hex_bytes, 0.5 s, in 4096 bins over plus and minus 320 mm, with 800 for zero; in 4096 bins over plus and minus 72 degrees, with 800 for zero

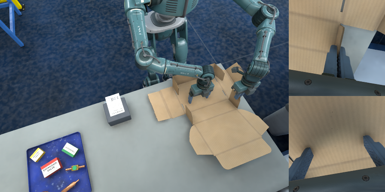R 300 859 375, 6 98 -19, 95 0 31, 95. L 485 792 356, 6 98 -17, 95 -1 30, 3. Base. Camera 876, -1 91 42, 100 1 0

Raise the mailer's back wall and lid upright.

80080080080080080023091E80380F7FF765804F88800800800
